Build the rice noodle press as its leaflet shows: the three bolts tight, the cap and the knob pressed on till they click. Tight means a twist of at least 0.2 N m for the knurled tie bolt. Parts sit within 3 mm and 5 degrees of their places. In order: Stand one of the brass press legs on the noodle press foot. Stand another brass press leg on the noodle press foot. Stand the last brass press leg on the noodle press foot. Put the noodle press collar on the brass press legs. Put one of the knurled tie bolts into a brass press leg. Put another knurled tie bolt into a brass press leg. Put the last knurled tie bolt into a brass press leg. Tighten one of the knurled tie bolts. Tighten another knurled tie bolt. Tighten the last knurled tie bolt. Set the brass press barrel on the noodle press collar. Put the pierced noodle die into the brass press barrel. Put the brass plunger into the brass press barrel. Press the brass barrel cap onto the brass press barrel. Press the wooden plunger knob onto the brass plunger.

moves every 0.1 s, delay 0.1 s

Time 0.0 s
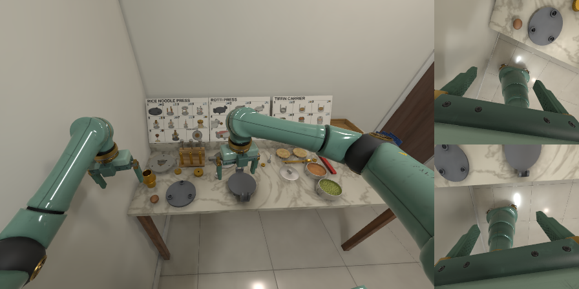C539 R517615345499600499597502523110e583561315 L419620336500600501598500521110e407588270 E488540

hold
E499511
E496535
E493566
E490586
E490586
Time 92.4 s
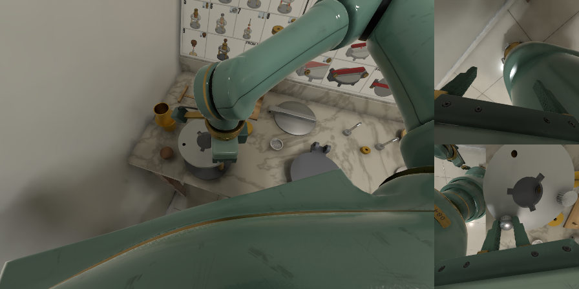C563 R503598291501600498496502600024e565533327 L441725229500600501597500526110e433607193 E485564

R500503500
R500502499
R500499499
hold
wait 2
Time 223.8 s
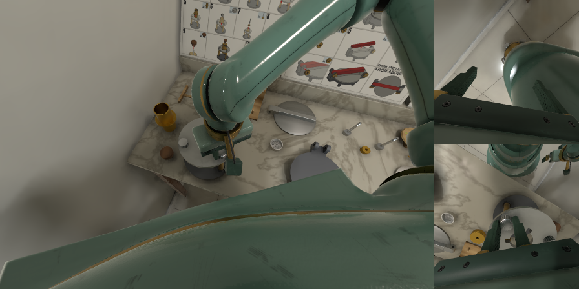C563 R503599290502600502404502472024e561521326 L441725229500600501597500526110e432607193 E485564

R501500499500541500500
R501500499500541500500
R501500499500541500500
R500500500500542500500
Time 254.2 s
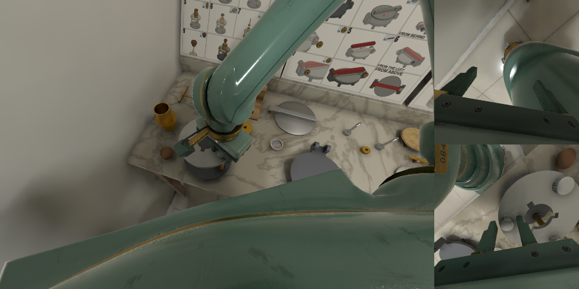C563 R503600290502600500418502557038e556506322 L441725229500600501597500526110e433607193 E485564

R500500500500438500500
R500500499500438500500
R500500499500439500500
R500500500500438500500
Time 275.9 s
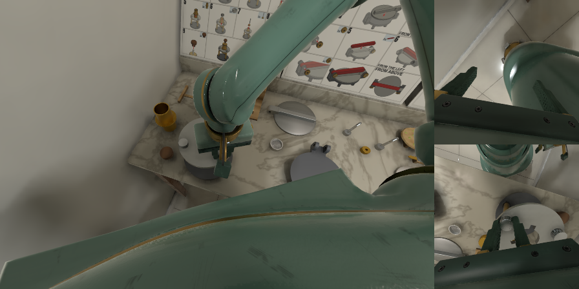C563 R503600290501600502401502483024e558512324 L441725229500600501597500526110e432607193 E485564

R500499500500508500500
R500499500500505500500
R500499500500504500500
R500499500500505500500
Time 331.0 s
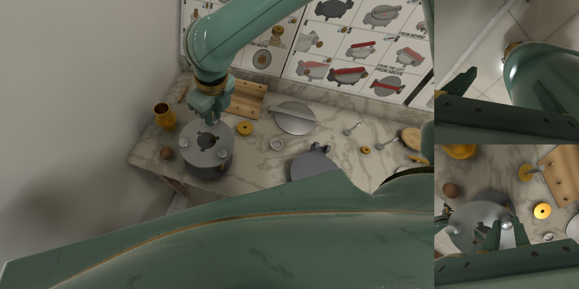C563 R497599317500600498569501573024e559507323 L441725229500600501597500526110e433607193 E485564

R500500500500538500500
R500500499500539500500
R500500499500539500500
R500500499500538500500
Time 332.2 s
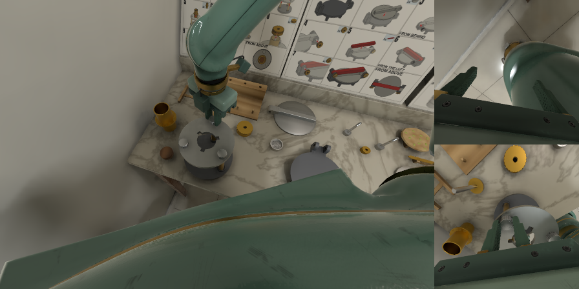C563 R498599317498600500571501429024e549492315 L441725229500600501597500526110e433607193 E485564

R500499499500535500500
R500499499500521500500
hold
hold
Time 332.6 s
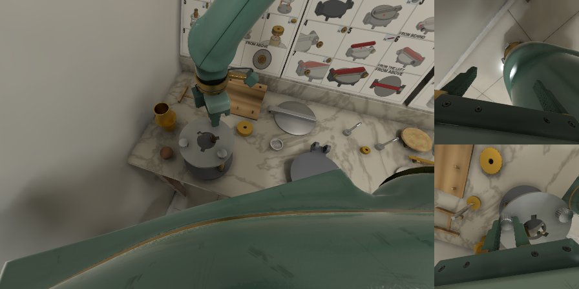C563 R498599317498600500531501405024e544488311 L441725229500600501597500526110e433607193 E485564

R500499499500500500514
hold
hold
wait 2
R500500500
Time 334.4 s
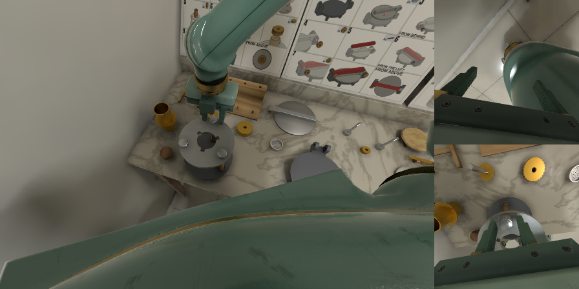C563 R497599317499600499597501477038e554498319 L441725229500600501597500526110e432607193 E485564

hold
hold
R500500500500500500495
hold
R500499500500500500495
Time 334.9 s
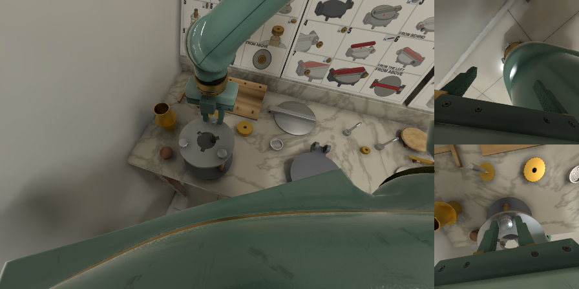C563 R497599317499600499597501477033e554498319 L441725229500600501597500526110e433607193 E485564

hold
R500499500500500500495
R500500500
R500500500500500500495
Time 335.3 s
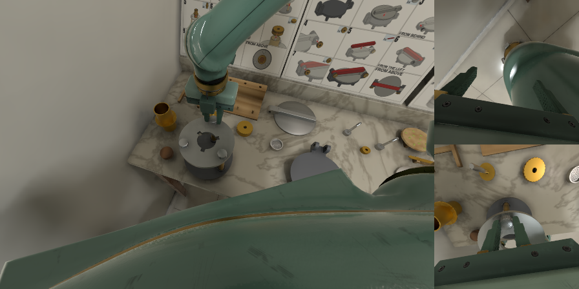C563 R497599317499600498597501477024e554498319 L441725229500600501597500526110e433607193 E485564

hold
R500500500500500500495
hold
R500500500500500500504
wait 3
R500500500500504500500
R500500500500517500500
R500500500500530500500
R500500500500537500500
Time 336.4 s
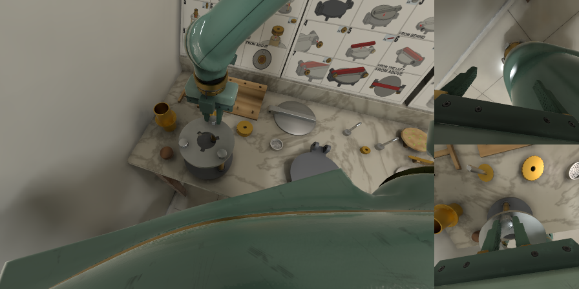C563 R497599317499600499595501468024e553497318 L441725229500600501597500526110e432607193 E485564

R500500500500538500500
R500500499500538500500
R500500499501538500500
R500500499500537500500
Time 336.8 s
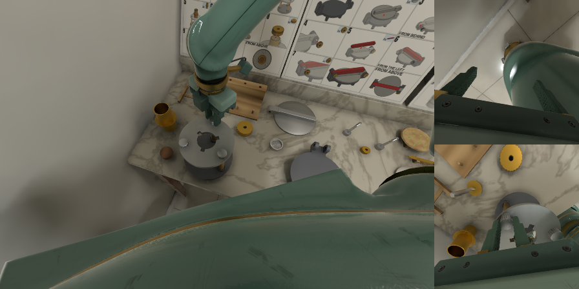C563 R497599317498600499565501424024e549492315 L441725229500600501597500526110e433607193 E485564

R500500499500528500500
R500500499500513499500
hold
R500500499500500500500
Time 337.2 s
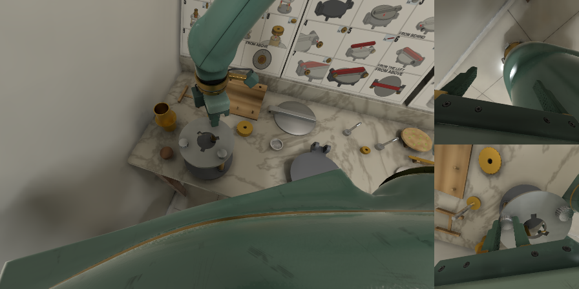C563 R497599317498600500531501405024e544488311 L441725229500600501597500526110e433607193 E485564

hold
hold
R500500500500500500514
hold
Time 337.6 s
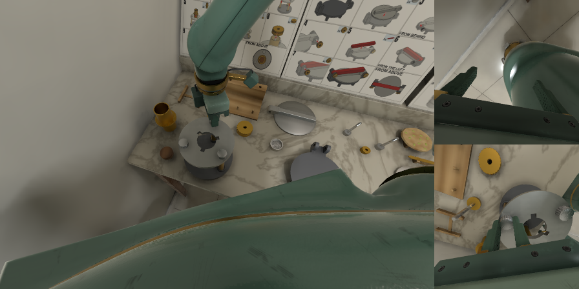C563 R497599316498600501530501405029e543488311 L441725229500600501597500526110e433607193 E485564

R500499500
hold
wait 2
R500500500500485500500
R500500500500463500500
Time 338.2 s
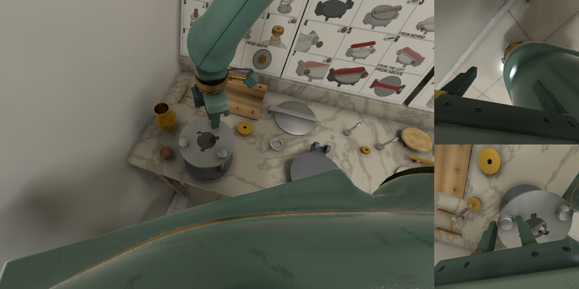C563 R497599317498600501530501405038e543488311 L441725229500600501597500526110e433607193 E485564

R501500500500447500500
R501500500500442500500
R500500499500441500500
R500500500500442500500
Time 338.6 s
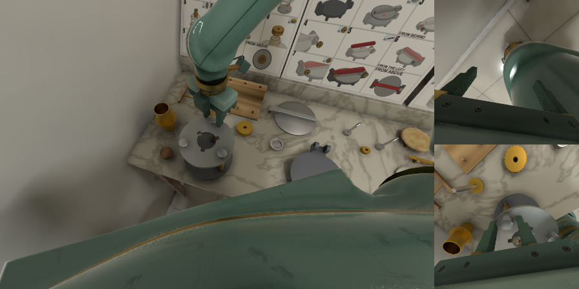C563 R497599317498600499588501452038e552496318 L441725229500600501597500526110e432607193 E485564

R500500500500442500500
R500500500500443500500
R500500499500442500500
R501500499500441500500
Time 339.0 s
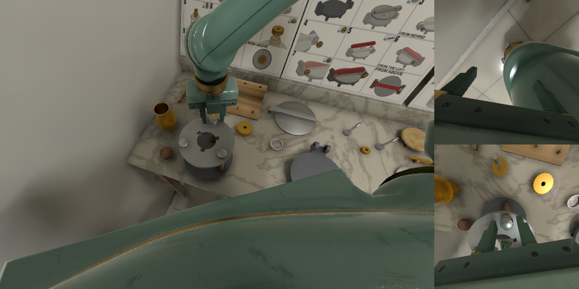C563 R497599317499600498597501524038e557503321 L441725229500600501597500526110e433607193 E485564

R501500500500456500500
R500500500500479500500
hold
hold
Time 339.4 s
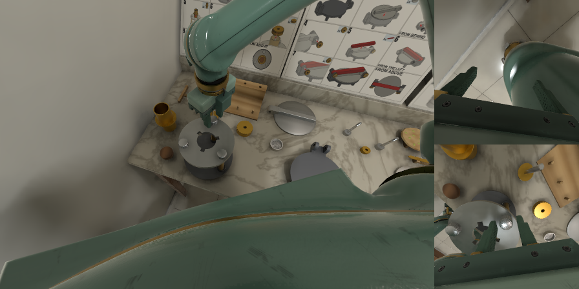C563 R497599317500600498566501575038e560509323 L441725229500600501597500526110e432607193 E485564

hold
R500499500500500500495
hold
R500500499500500500495
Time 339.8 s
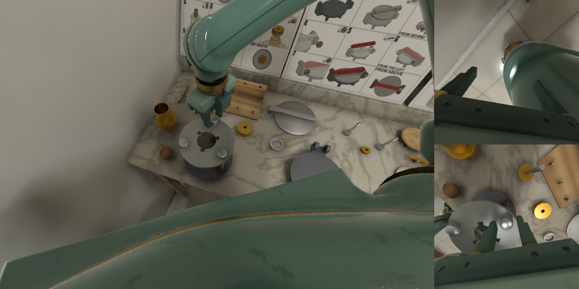C563 R497599317500600498566501575034e560509323 L441725229500600501597500526110e432607193 E485564

R500500499
R500500500500500500495
hold
R500499500500500500495
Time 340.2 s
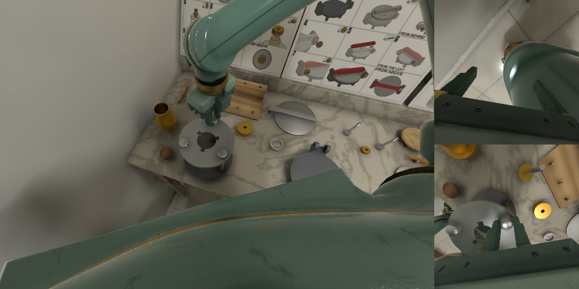C563 R497599317500600498566501575025e560509323 L441725229500600501597500526110e432607193 E485564

hold
R500499500500500500495
R500499500500500500504
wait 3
R500499500500504500500
R500499499500517500500
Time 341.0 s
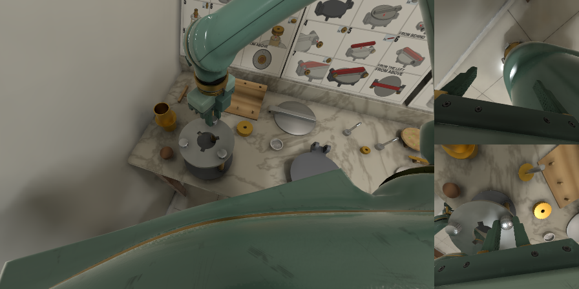C563 R497599317500600498566501575024e560509323 L441725229500600501597500526110e433607193 E485564

R500499499500531500500
R500500499500537500500
R500500499500539500500
R500500499500539500500
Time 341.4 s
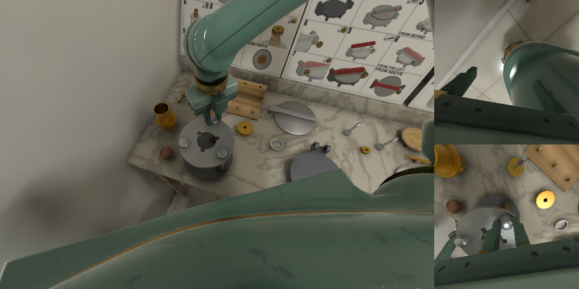C563 R497599317500600498589501546024e558505322 L441725229500600501597500526110e433607193 E485564

R500500499500539500500
R500499499500538500500
R500499499500539500500
R500499499500539500500
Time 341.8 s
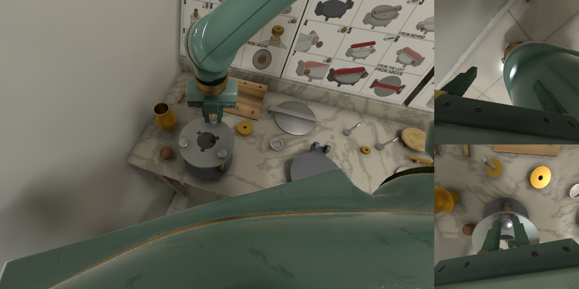C563 R497599317498600499599501485024e554499319 L441725229500600501597500526110e433607193 E485564

R500499499500539500500
R500499499500539500500
R500499499500538500500
R500499499500538500500
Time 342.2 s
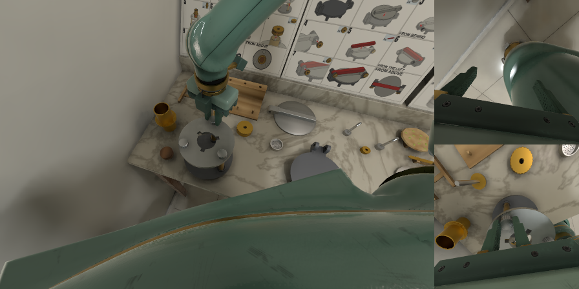C563 R498599317498600499580501439024e551495316 L441725229500600501597500526110e433607193 E485564

R500499499500538500500
R500499499500535500500
R500499499500522500500
hold
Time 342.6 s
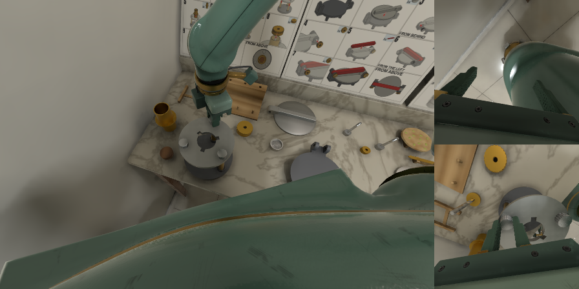C563 R497599317498600501532501405024e544488311 L441725229500600501597500526110e433607193 E485564

hold
R500500500500500500514
hold
hold
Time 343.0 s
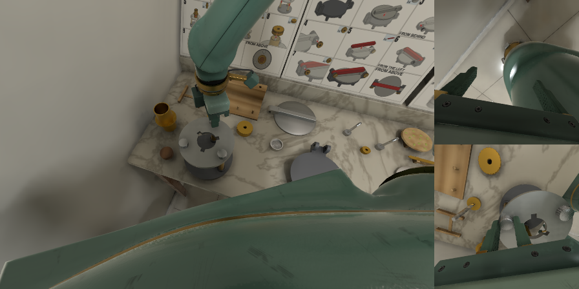C563 R497599317498600501530501405038e543488311 L441725229500600501597500526110e433607193 E485564

hold
R501499500500495500500
R500499499500475500500
R500500499500454500500
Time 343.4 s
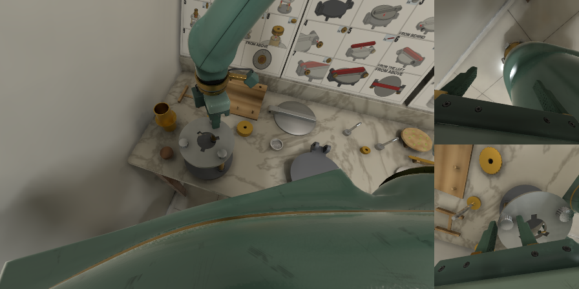C563 R498599317498600501536501407038e544488311 L441725229500600501597500526110e433607193 E485564

R500500500500445500500
R501500501500443500500
R501499500500448500500
R500500500500468500500
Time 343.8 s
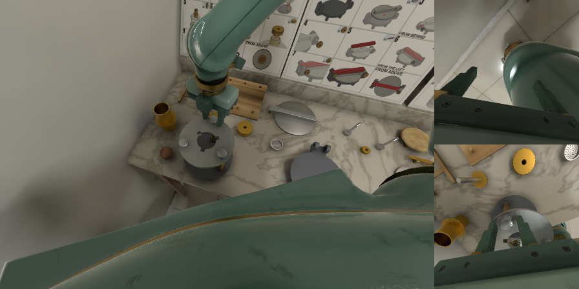C563 R498599317498600499591501459038e551495317 L441725229500600501597500526110e433607193 E485564

hold
R500500499500499500500
R500499499500500500500
hold
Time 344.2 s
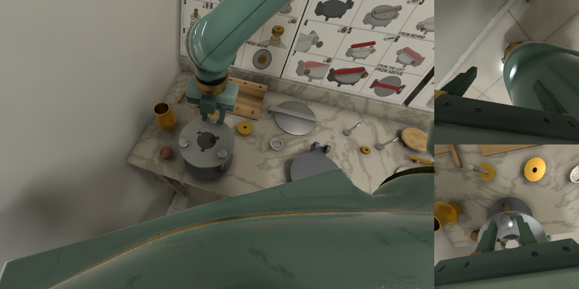C563 R497599317498600499597501477038e554498319 L441725229500600501597500526110e433607193 E485564

hold
R500500499500500500495
hold
R500500500500500500495
R500500500500501500495
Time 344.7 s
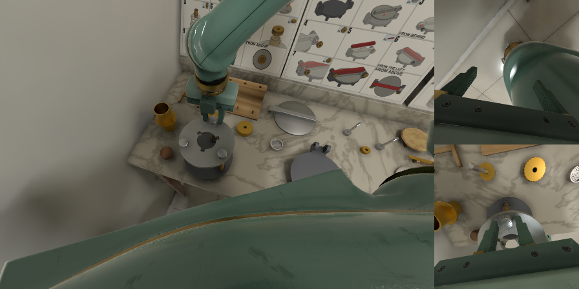C563 R497599317498600499597501477031e554498319 L441725229500600501597500526110e433607193 E485564

R500500500500500500495
R500499499500500500495
R500499500500500500495
R500499500500500500495
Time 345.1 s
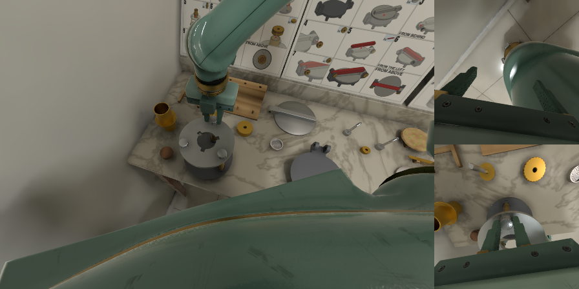C563 R497599317498600498597501477025e554498319 L441725229500600501597500526110e433607193 E485564

hold
R500499500500500500495
hold
R500499500500500500504
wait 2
R500499500500504500500
R500499500500517500500
R500499500500530500500
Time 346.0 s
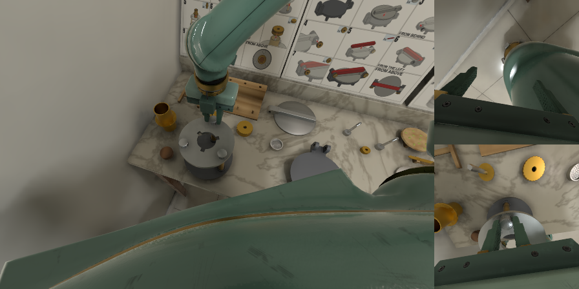C563 R497599317498600498596501472024e553498319 L441725229500600501597500526110e432607193 E485564

R500499500500536500500
R500499499501538500500
R500499499501538500500
R500499499500538500500
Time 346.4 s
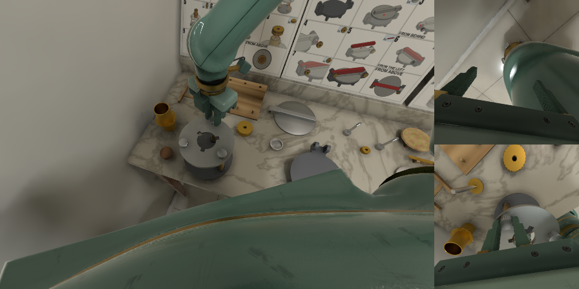C563 R497599317498600500569502428024e549493315 L441725229500600501597500526110e432607193 E485564

R500499499500537500500
R500499499500528500500
hold
R500499500500503500500
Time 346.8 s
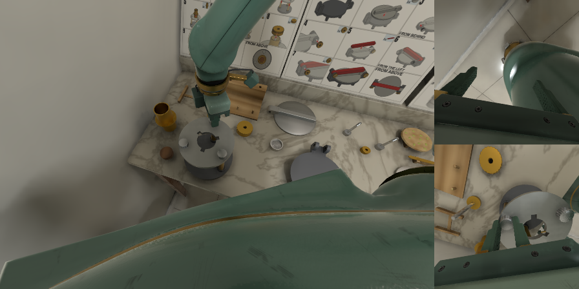C563 R498599317498600501530502405024e544488311 L441725229500600501597500526110e433607193 E485564

hold
R500500499500500500515
R500500499500500500514
hold
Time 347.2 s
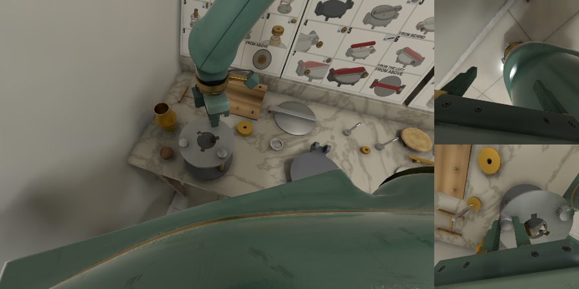C563 R497599316497600501529502404038e543487310 L441725229500600501597500526110e433607193 E485564

R500499500
hold
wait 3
R501500500500494500500
R501500500500474500500
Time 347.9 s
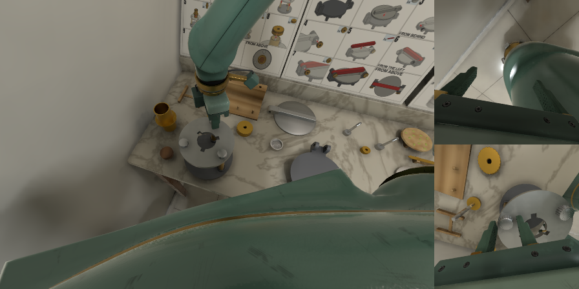C563 R498599317497600501532502405038e543488311 L441725229500600501597500526110e433607193 E485564

R500500499500454500500
R500500500500443500500
R500500500500441500500
R500499500500442500500
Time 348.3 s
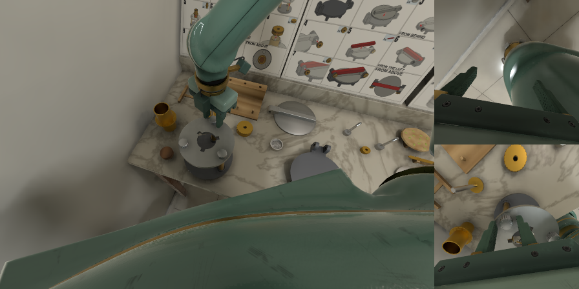C563 R497599317498600499582502443038e549493315 L441725229500600501597500526110e433607193 E485564

R501499500500442500500
R501500500500442500500
R500500500500442500500
R499500500500443500500
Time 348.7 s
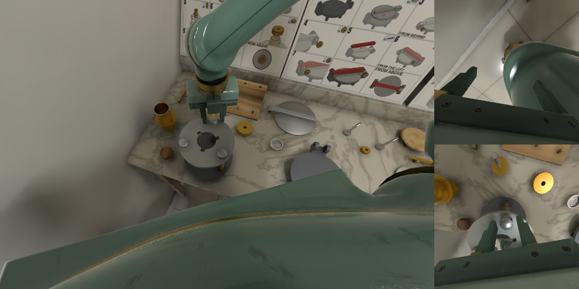C563 R497599317499600497594502534038e558504322 L441725229500600501597500526110e432607193 E485564

R500500499500448500500
R501500499500467500500
hold
hold
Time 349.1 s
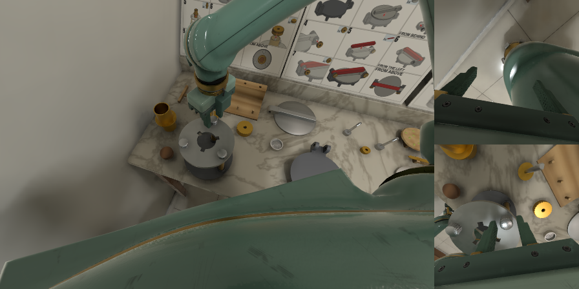C563 R497599317500600497567502575038e560509323 L441725229500600501597500526110e432607193 E485564

hold
hold
R500500500500500500495
hold
R499500499500500500495
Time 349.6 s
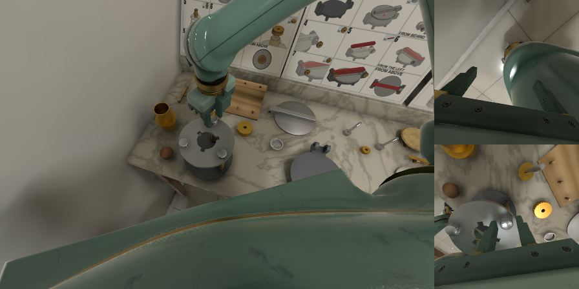C563 R497599317500600497567502575033e560509323 L441725229500600501597500526110e433607193 E485564

R500499499500500500495
R500499500500500500495
R500500500500500500495
R500500500500500500495
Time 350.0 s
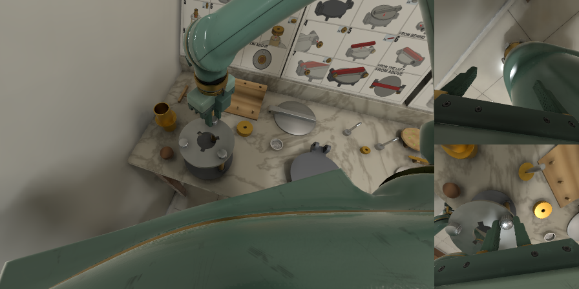C563 R497599317501600497567502575024e560509323 L441725229500600501597500526110e433607193 E485564

R500500499500500500495
hold
R500500499500500500495
hold
hold
R500500500
R500500500500500500504
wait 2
R500500500500503500500
R500500500500517500500
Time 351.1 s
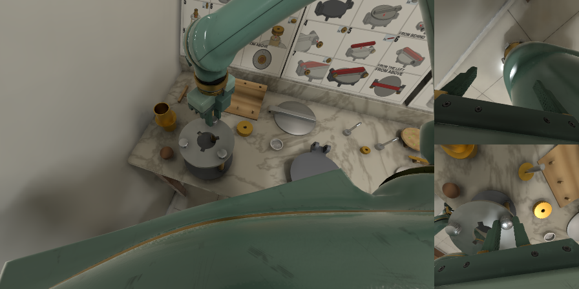C563 R497599317501600497567502574024e560509323 L441725229500600501597500526110e433607193 E485564

R500500500500531500500
R500500499500538500500
R500500499500539500500
R500500499500539500500
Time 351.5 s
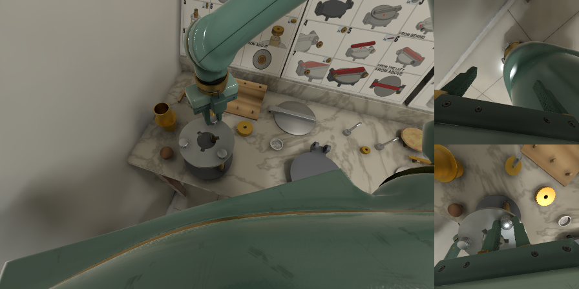C563 R497599317499600497592502539024e558505322 L441725229500600501597500526110e433607193 E485564

R500500500500539500500
R500500500500538500500
R500500500500538500500
R500500500500539500500
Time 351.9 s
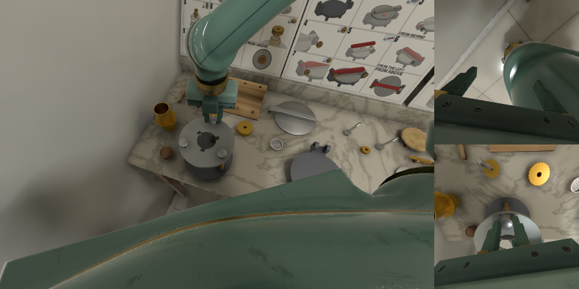C563 R497599317498600498599502484024e555500320 L441725229500600501597500526110e433607193 E485564

R500500500500539500500
R500500500500538500500
R500500500500538499500
R500500500500539499500
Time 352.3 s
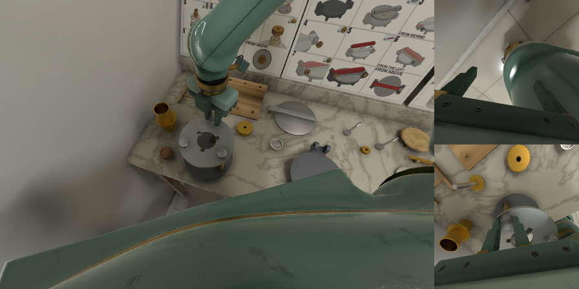C563 R497599317497600499575502434024e551495317 L441725229500600501597500526110e432607193 E485564

R500500500500539500500
R500500499500535500500
R500500500501521500500
hold
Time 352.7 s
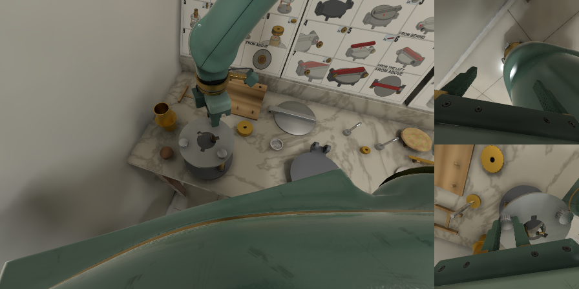C563 R497599317497600500532501405024e545489312 L441725229500600501597500526110e433607193 E485564

hold
R500500500500500500515
R500500500500500500514
hold
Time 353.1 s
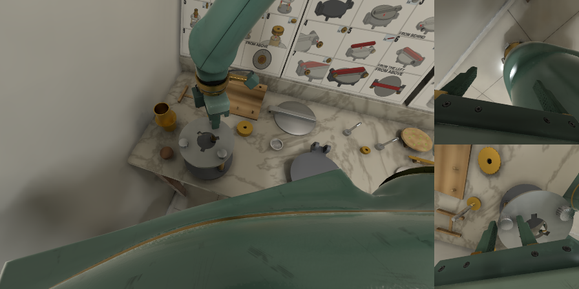C563 R497599317497600501529502404038e543488310 L441725229500600501597500526110e433607193 E485564

hold
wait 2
R500499500500495500500
R500499499500475500500
R501500499500455500500
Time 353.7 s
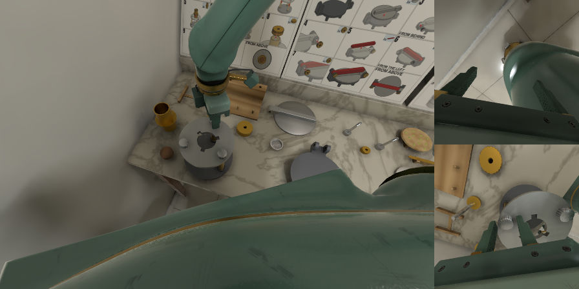C563 R497599317497600501536502407038e544488311 L441725229500600501597500526110e433607193 E485564

R501500500500444500500
R501500501500443500500
R500500500500449500500
R500500499500468500500
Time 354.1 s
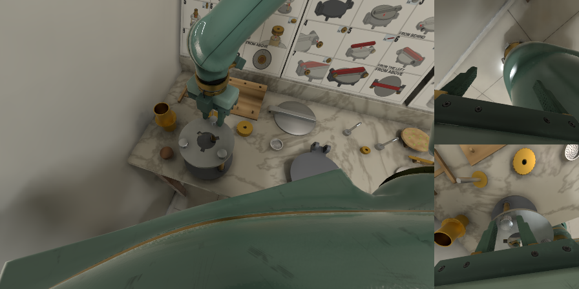C563 R498599317497600499591502459038e551495317 L441725229500600501597500526110e433607193 E485564

hold
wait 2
R500500500
hold
hold
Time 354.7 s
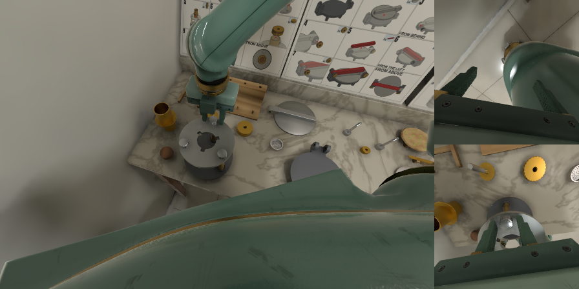C563 R497599317498600498597502476038e554498319 L441725229500600501597500526110e433607193 E485564

R500499499500500500495
hold
R500500500500500500495
R500500500
